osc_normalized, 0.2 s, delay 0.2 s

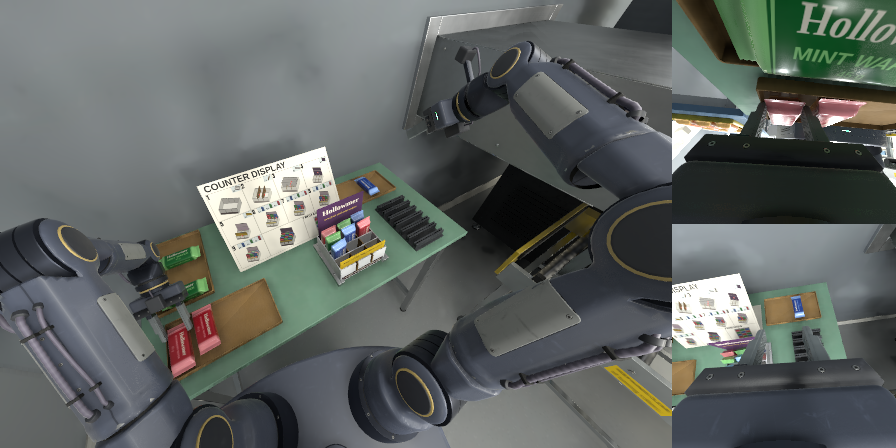R 514 -377 1267, 69 16 -71, 20 -98 -2, 52. L 341 343 888, -69 -17 -70, 26 -97 -2, 49. Base. Camera 47 -22 1534, 64 -18 -75, -27 -96 0

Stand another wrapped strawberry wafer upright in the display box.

[-0.002, 0.002, 0.001, 0.000, 0.000, 0.000, 0.06, 0.005, -0.049, 0.138, 0.009, -0.035, 0.001, 0.28, 0.000, 0.000, 0.000]
